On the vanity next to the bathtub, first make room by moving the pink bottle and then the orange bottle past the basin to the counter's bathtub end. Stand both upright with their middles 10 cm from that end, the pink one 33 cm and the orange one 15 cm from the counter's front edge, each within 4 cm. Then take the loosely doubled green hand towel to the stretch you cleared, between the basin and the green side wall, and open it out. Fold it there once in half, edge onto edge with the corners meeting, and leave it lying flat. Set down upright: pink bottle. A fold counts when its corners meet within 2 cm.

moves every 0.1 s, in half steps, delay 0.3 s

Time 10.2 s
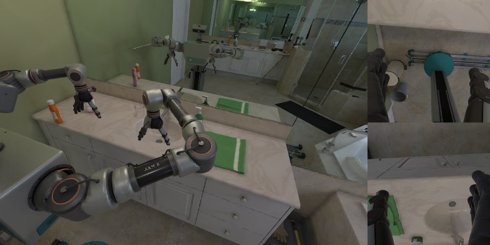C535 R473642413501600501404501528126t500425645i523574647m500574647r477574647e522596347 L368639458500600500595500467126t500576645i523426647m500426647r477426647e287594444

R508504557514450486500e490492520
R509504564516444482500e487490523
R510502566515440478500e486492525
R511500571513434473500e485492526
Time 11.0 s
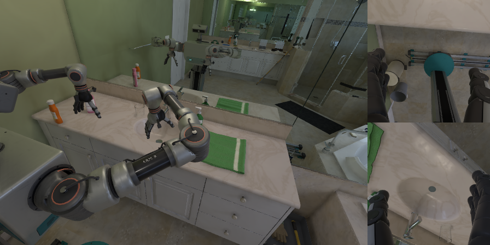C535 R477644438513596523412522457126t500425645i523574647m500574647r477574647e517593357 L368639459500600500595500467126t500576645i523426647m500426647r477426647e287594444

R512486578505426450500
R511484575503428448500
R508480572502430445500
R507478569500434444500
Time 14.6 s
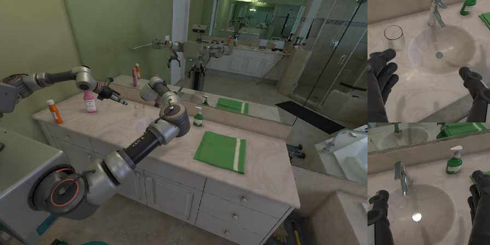C535 R483628492539556573588500453126t500425645i523574647m500574647r477574647e500586377 L408629490557564551568498427095t500556646i523443647m500443647r477443647e293600447

hold
hold
hold
hold
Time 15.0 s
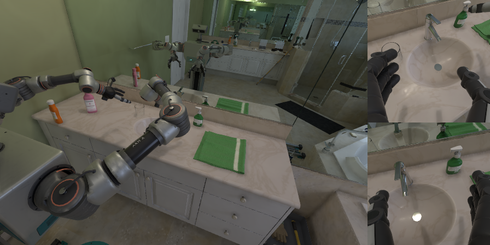C535 R483628492539556573588500453126t500425645i523574647m500574647r477574647e500586377 L412629493563556554565500424099t500559645i523442647m500442647r477442647e293603447

hold
hold
hold
L503500497e501482498
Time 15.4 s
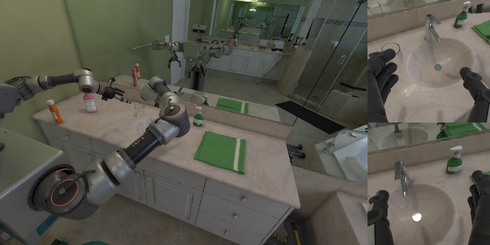C535 R483628492539556573588500453126t500425645i523574647m500574647r477574647e500586377 L412629493563556554565500424101t500560645i523441646m500441646r477441646e293603447

L506500496500502500500e502458494
Le501448492
L497500501e502448490
L494498504e502456490
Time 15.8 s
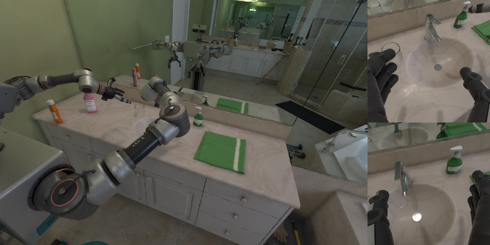C535 R483628493539556573588500453126t500425645i523574647m500574647r477574647e500586377 L412629493563556554565500424101t500561645i523441646m500441646r477441646e293601447

L494500504499498502500e498482495
L497500501e498498499
L500500500500500500500e500498500
hold
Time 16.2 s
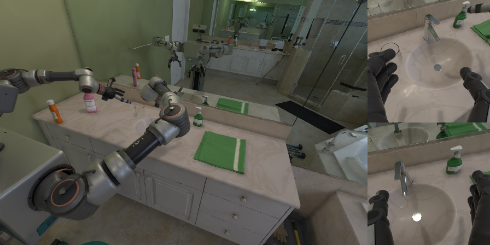C535 R483629492539556573588500453126t500425645i523574647m500574647r477574647e500586377 L412628493564556553564500423101t500561645i523441646m500441646r477441646e294591445

hold
hold
hold
hold
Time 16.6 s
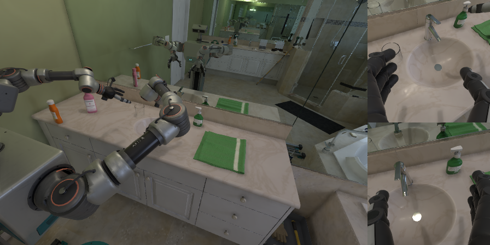C535 R483628492539556573588500453126t500425645i523574647m500574647r477574647e500586377 L412628493563556554565500424101t500561645i523441646m500441646r477441646e294590445

hold
R500508500e500512500 L500510500e500510500
R500524500e500526500 L500524500e500524500
R500534500e500534500 L502532501e500534500
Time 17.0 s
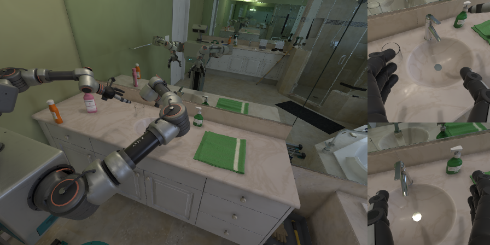C535 R483629492539556573588500453126t500425645i523574647m500574647r477574647e500586377 L412628493563556554565500424101t500561645i523441646m500441646r477441646e294590445

R499530502e500532500 L501530503e500532500
R502518501e500520500 L500520500e500520500
hold
hold
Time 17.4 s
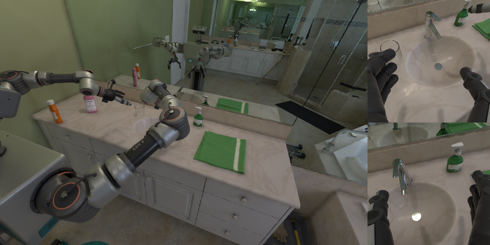C535 R483634492539556573588500453126t500425645i523574647m500574647r477574647e500593377 L412634493563556554565500424101t500561645i523441646m500441646r477441646e294596445

hold
hold
R499502502
hold
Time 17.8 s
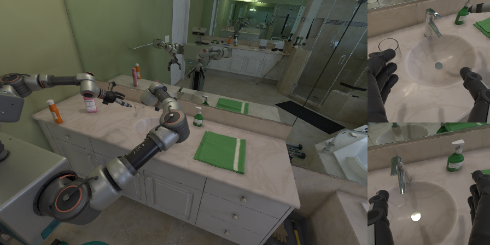C535 R483635492539556573588500453126t500425645i523574647m500574647r477574647e500593377 L412635493563556554565500424101t500561645i523441646m500441646r477441646e294597445

hold
hold
hold
B500501503
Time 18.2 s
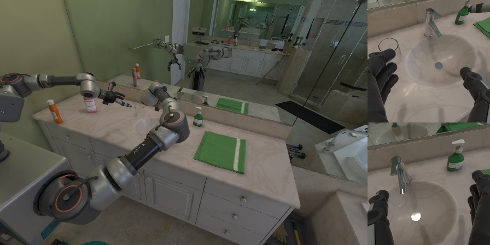C535 R483636493539556573588500453126t500425645i523574647m500574647r477574647e500593377 L412636493563556554565500424101t500561645i523441646m500441646r477441646e294597445

B500504512
B500509525
B500513537
B501517547
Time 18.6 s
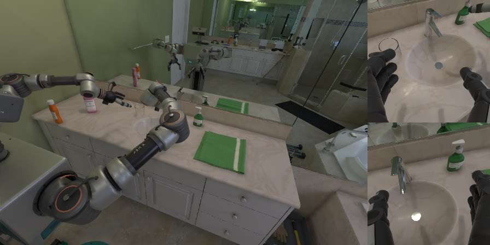C535 R483636493539556573588500453126t500425645i523574647m500574647r477574647e500593378 L411636493563556554565500424101t500561645i523441646m500441646r477441646e293597445

B502520556
B502522563
B503524569
B505526573
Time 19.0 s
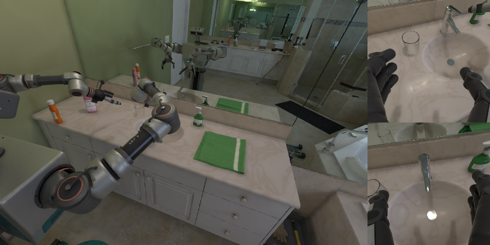C535 R453635508529556578594500465126t500425645i523574647m500574647r477574647e482593400 L382635499555556562574500433101t500561645i523441646m500441646r477441646e267597434

B507526574
B509525573
B510524571
B510522567
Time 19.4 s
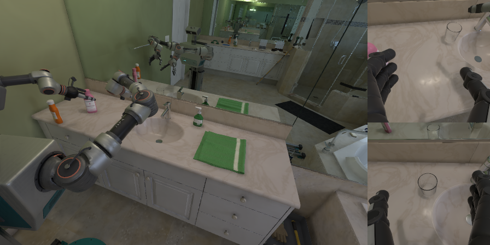C535 R407635525514556582599500483126t500425645i523574647m500574647r477574647e459593421 L339635503543556571586500448101t500561645i523441646m500441646r477441646e242597420

B510519561
B509515553
B508512543
B506509532
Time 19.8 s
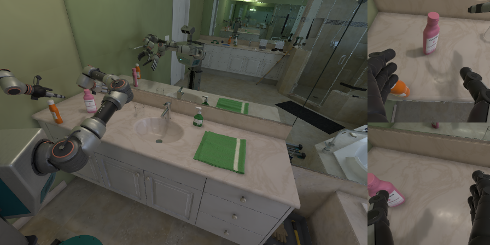C535 R349636536496556583600500505126t500425645i523574647m500574647r477574647e424593446 L288636499526556579595500468101t500561645i523441646m500441646r477441646e212597396

B504506520
B502502508
hold
hold
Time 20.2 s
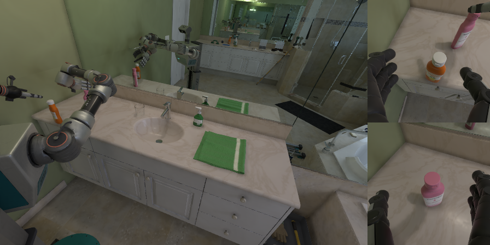C535 R314636537484556581598500519126t500425645i523574647m500574647r477574647e400593458 L258636492515556582598500482101t500561645i523441646m500441646r477441646e198597380

hold
hold
hold
hold
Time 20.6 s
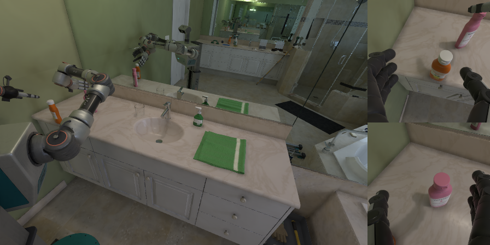C535 R311636536483556581598500520126t500425645i523574647m500574647r477574647e398593459 L256636491514556582599500483101t500561645i523441646m500441646r477441646e196597378

hold
hold
hold
hold
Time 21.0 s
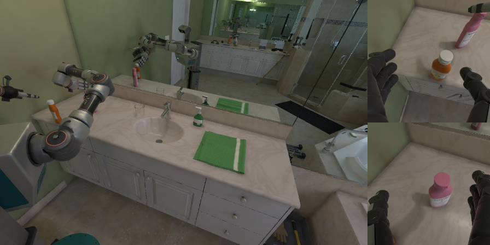C535 R310635536483556581598500521126t500425645i523574647m500574647r477574647e398593459 L256636491514556582599500483101t500561645i523441646m500441646r477441646e196597378

hold
hold
hold
hold
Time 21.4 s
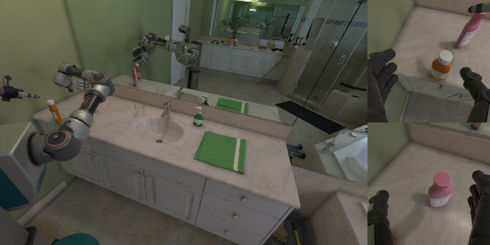C535 R311635536483556581598500521126t500425645i523574647m500574647r477574647e398593459 L256636491514556582599500483101t500561645i523441646m500441646r477441646e196597378

hold
hold
hold
hold
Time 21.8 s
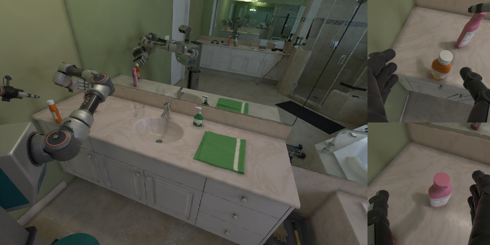C535 R311635536483556581598500521126t500425645i523574647m500574647r477574647e398593459 L256636491514556582599500483101t500561645i523441646m500441646r477441646e196597378

hold
hold
hold
hold
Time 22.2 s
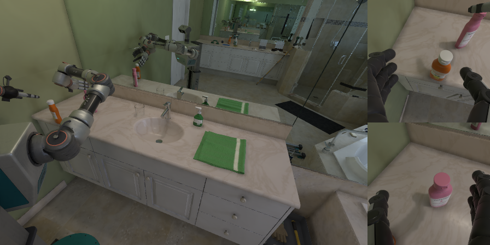C535 R311635536483556581598500521126t500425645i523574647m500574647r477574647e398593459 L256636491514556582599500483101t500561645i523441646m500441646r477441646e196597378

hold
hold
hold
hold
